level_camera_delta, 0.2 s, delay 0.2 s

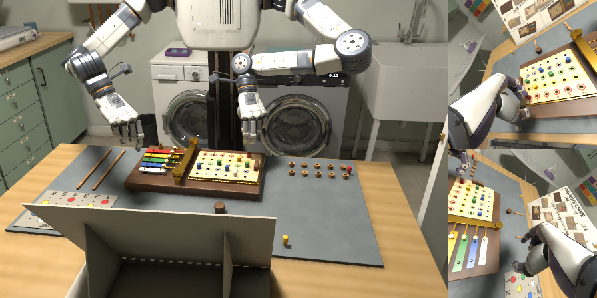R -259 468 895, 1 100 0, 78 0 -63, 30, tips 15 16 124, 15 77 125, 6 44 74, -10 40 66, -22 39 59. L 59 534 1047, -1 100 -1, -17 0 98, 24, tips 15 -27 124, 24 -66 125, 6 -67 125, -10 -40 66, -21 -39 59. Base. Camera 1490, -1 48 88, 100 2 0

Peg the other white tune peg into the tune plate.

R500500500500500500499t500500500i500500500m500500499r500500500l500500500 L558507534500484500501t500500500i500500500m500500500r500500500l500500500 B500500500
